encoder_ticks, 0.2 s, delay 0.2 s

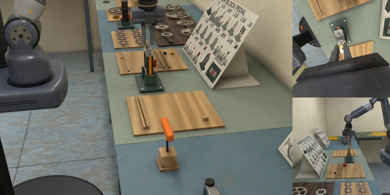R joints -2 27 91 0 62 -88, 481 15 1022, 0 0 -100, 100 1 0, 16. Torso joints 540. Base. Camera 295 -1205 1456, 13 87 -47, 99 -15 -2
2024,2358,3085,2047,2751,1045,16,540,0,0,2048

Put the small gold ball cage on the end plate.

2024,2361,3085,2047,2746,1045,13,540,0,0,2048
